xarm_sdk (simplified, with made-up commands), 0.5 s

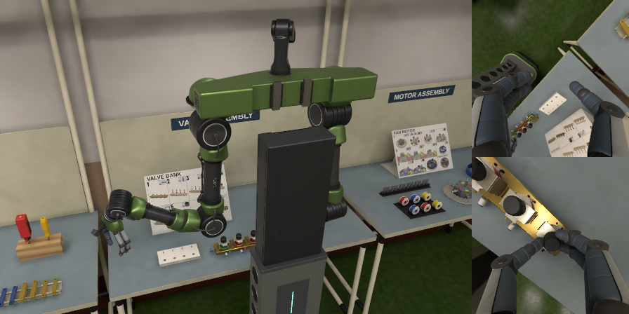R 322 -109 897, 18 16 -97, 74 -67 3, 17, tips 0 -17 145, 12 16 146, -12 18 146. L 122 581 1137, 0 0 -100, 82 57 0, 60, tips 0 39 145, 12 -38 146, -12 -38 147. Base. Camera -1059 483 2111, 84 -26 -48, -30 -95 0
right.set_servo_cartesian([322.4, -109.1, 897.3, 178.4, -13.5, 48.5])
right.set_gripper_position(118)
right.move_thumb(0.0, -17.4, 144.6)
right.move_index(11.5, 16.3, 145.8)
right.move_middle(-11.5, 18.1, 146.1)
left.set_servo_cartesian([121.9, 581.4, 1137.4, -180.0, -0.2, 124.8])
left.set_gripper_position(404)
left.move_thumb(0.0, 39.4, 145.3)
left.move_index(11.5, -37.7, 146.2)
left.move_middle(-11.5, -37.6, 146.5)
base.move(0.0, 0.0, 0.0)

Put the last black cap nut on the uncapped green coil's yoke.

right.set_servo_cartesian([324.6, -106.3, 895.6, 178.5, -3.2, 48.4])
right.set_gripper_position(17)
right.move_thumb(0.0, 1.5, 136.8)
right.move_index(11.5, 0.8, 139.2)
right.move_middle(-11.5, -0.3, 138.6)
left.set_servo_cartesian([122.3, 581.1, 1137.6, -179.9, -0.2, 124.8])
left.set_gripper_position(406)
left.move_index(11.5, -37.1, 146.2)
left.move_middle(-11.5, -37.9, 146.6)
base.move(0.1, -0.1, 0.0)
